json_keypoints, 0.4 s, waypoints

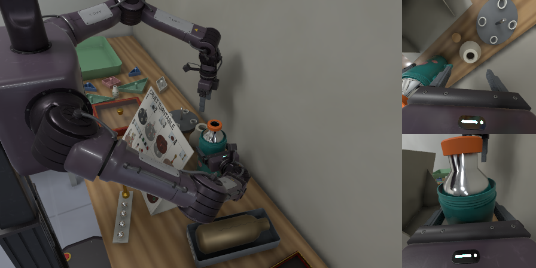R 562 7 921, 8 98 -17, 100 -8 0, 103. L 617 181 1003, 0 -1 -100, 70 72 0, 84. Base. Camera 82 -700 1697, 40 66 -64, 89 -46 8
{"right": {"points": [552.8, -110.8, 941.4, 500.5, 11.8, 921.1, 623.1, 2.5, 921.6]}, "left": {"points": [617.4, 181.8, 1123.3, 653.7, 218.5, 1003.1, 581.1, 143.5, 1003.6]}, "base": [0.0, 0.0, 0.000]}

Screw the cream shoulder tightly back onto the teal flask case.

{"right": {"points": [552.9, -110.3, 941.2, 505.5, 12.0, 921.0, 618.3, 3.5, 921.4]}, "left": {"points": [618.6, 185.6, 996.1, 654.8, 223.7, 876.2, 582.8, 148.2, 875.9]}, "base": [-0.2, 0.1, 0.000]}
